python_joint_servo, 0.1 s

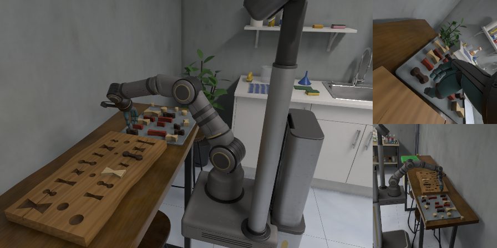R joints 17 31 10 75 -44 76 96, 529 -188 77, -1 0 -100, -5 -100 0, 27, tips 13 20 105, 20 58 105, 6 59 106. Torso joints 590. Base. Camera 1 746 580, 24 -87 -43, -96 -27 1
arm.servo_j([0.294, 0.545, 0.172, 1.309, -0.761, 1.318, 1.681])
arm.gripper.move(0.027)
arm.move_thumb(0.013, 0.020, 0.105)
arm.move_index(0.020, 0.058, 0.105)
arm.move_middle(0.006, 0.059, 0.106)
torso.move(0.590)
base.move(0.000, 0.000, 0.000)

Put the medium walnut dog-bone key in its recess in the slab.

arm.servo_j([0.327, 0.656, 0.149, 1.215, -0.778, 1.249, 1.635])
arm.move_thumb(0.012, 0.020, 0.105)
arm.move_index(0.020, 0.059, 0.105)
arm.move_middle(0.005, 0.059, 0.106)
